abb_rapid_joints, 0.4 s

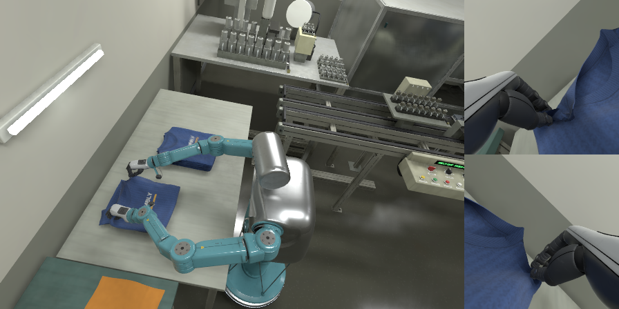R joints 84 16 -79 50 28 -28 51, 798 -116 71, 45 9 -89, 87 18 46, 0, tips 15 38 125, 21 51 126, 3 47 124. L joints 94 21 -103 65 20 -38 85, 772 133 69, 46 -3 -89, -89 6 -46, 0, tips 13 -37 126, 21 -51 126, 3 -53 127. Torso joints 224. Base. Camera 271 672 1219, 1 -69 -73, -98 -15 13
T_ROB_R: MoveAbsJ [83.9,16.0,-79.2,50.0,28.3,-28.0,51.1], vmax, fine, tool0;
T_ROB_R: g_MoveTo 0.0;
T_ROB_R: Set_thumb [14.6,38.2,124.7];
T_ROB_R: Set_index [21.5,50.9,125.8];
T_ROB_R: Set_middle [2.7,46.8,124.2];
T_ROB_L: MoveAbsJ [93.8,21.5,-102.5,64.5,20.1,-37.9,85.0], vmax, fine, tool0;
T_ROB_L: g_MoveTo 0.0;
T_ROB_L: Set_thumb [12.7,-37.1,125.6];
T_ROB_L: Set_index [21.3,-50.7,125.8];
T_ROB_L: Set_middle [3.1,-53.3,126.9];
Set_torso [224.1];
Set_base [0.0,0.0,0.0];

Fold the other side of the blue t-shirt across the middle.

T_ROB_R: MoveAbsJ [80.8,10.5,-75.7,38.9,17.4,-20.1,56.4], vmax, fine, tool0;
T_ROB_R: g_MoveTo 0.2;
T_ROB_R: Set_thumb [18.8,68.2,110.4];
T_ROB_R: Set_index [18.8,30.2,115.8];
T_ROB_R: Set_middle [4.7,39.8,120.1];
T_ROB_L: MoveAbsJ [88.8,17.7,-99.8,56.6,8.8,-35.9,91.5], vmax, fine, tool0;
T_ROB_L: Set_thumb [18.5,-72.0,109.7];
T_ROB_L: Set_index [18.3,-30.4,116.3];
T_ROB_L: Set_middle [4.8,-40.4,120.2];
